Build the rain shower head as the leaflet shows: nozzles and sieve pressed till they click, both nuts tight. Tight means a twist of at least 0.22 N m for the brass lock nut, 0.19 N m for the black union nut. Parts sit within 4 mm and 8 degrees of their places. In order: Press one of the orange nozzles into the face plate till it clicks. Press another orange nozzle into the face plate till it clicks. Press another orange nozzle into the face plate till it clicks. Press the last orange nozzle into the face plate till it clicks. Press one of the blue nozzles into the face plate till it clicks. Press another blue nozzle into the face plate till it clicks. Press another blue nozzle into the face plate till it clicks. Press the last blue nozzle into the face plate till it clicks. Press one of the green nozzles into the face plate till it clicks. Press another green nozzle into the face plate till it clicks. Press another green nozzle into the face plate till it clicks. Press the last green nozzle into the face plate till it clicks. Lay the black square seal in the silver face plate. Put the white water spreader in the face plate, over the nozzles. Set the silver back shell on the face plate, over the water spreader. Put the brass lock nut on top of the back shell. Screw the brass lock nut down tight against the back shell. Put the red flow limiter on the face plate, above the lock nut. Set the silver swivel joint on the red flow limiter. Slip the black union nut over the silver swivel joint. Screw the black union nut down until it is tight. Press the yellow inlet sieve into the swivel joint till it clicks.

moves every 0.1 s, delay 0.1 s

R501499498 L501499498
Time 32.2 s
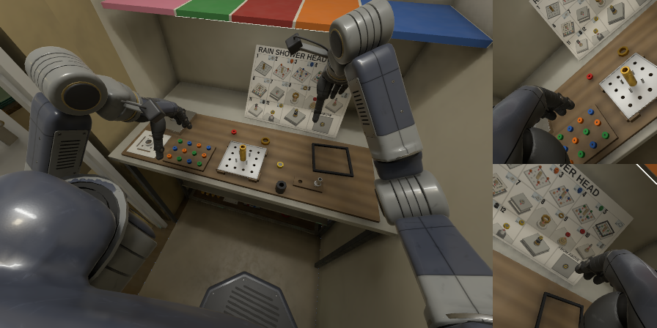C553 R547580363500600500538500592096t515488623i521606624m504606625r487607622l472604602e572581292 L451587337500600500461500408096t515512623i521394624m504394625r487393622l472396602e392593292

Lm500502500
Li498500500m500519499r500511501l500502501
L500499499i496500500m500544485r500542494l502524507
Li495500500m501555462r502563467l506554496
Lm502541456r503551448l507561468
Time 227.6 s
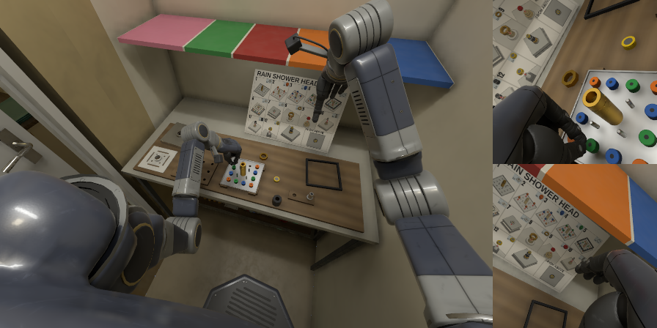C553 R548583365500600500538500592096t515488623i521606624m504606625r487607622l472604602e573584294 L483660375500600500414500450000t514457624i519449626m506455563r490457556l478458551e455633292

L500497499
hold
hold
R502502497 L495499500500497501500
R504505496500499500500 L488498501501492502500t502492496i500510495m500500503r500501502l500501501
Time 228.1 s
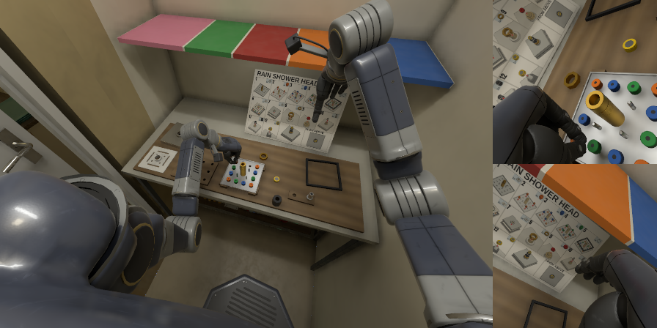C553 R548583365500600500538500592096t515488623i521606624m504606625r487607622l472604602e573584294 L483658375500600500414500449000t514457624i519449626m506455563r490457556l478458551e455633292

R507510494 L482499503501488503500t501508500i498494500m500501506r500501504l501502505
R508514492500498500500 L478500506501486504500t501517500i497483500m500503509r500502508
R510517492500498500500 L476500506502485504500t500518501i497482501m500501508r500501505l501501507
R511519492500498500500 L476499506502484504500i498487500m500501504
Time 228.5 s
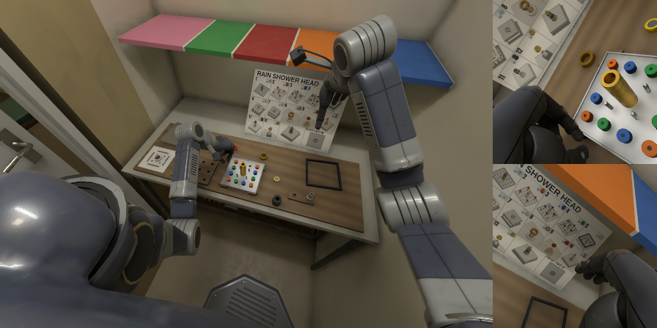C553 R551589363500600500536500593096t515488623i521606624m504606625r487607622l472604602e575588291 L474658377495600501425497434004t515467624i516439626m506457570r490459562l479460555e454633291

R512520492500498500500 L475499506502484504500t500506500m500499502r500500502
R511520492500498500500 L475499506502485504500m500499501
R511520492500498500500 L475499506501485504500i500499500r500500502
R511520491500497500500 L476499507501485504500
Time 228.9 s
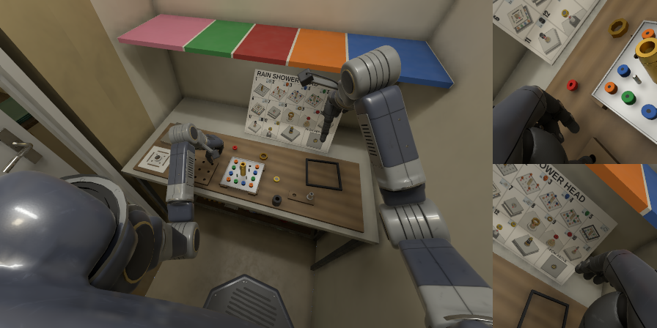C553 R556598360500600500533500594096t515488623i521606624m504606625r487607622l472604602e579596286 L463658380489599502443495418018t515476624i515430625m506457574r490459565l479461559e454634288

R511520491500497500500 L479500505502485504500m500500501r500501501
R511520492500498500500 L482500503502485505500
R512520493500498500500 L484500503501485505500
R512520493500498500500 L484499504501484504500
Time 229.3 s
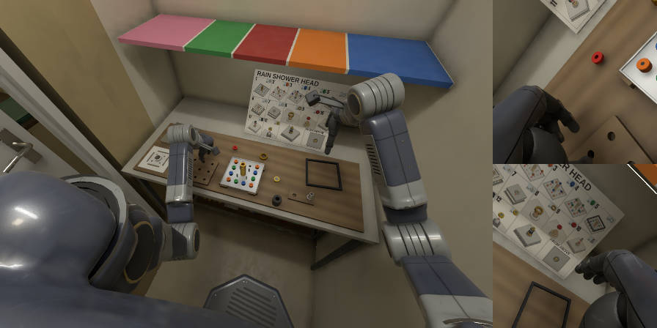C553 R561607357501600500530500595096t515488623i521606624m504606625r487607622l472604602e582604279 L453658382482598500464494407018t515477624i515430625m506457574r490460566l479461559e454634288

R512520492500498500500 L483499504502484504500
R512520492500497500500e507513483 L483499504502485504500
R512520491 L484499504501485504500
R512520491500498501500 L485499505501485504500
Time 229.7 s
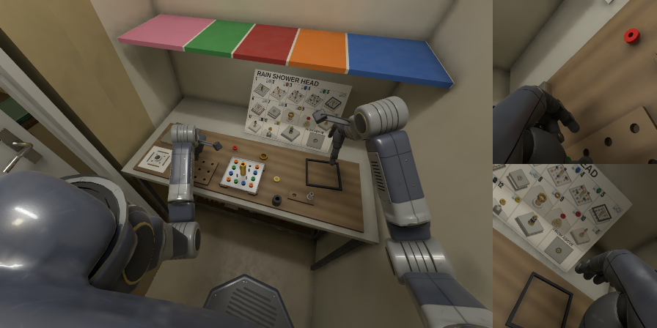C553 R566616354501600499526500597096t515488623i521606624m504606625r487607622l472604602e584611272 L446658385477597497488494401018t515477624i515430625m506457574r490460566l479461559e455634289

R512521491500497500500 L485499505502485505500
R512521490500498500500 L484498505502485505500
R512520491500498500500 L484498505502485504500
R511519492501498500500 L483500505501485504500
